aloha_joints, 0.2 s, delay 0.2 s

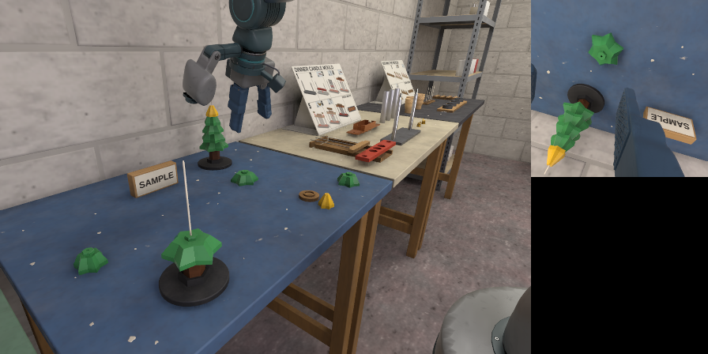R joints -8 20 96 -9 43 5, 650 66 969, 38 -5 -92, -13 99 -10, 75. Torso joints 30. Camera 66 435 1125, 73 -56 -38, -61 -79 1
[-0.146, 0.341, 1.674, -0.150, 0.748, 0.083, 0.83, 0.030]

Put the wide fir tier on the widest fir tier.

[-0.121, 0.455, 1.739, -0.182, 0.569, 0.114, 0.83, 0.030]
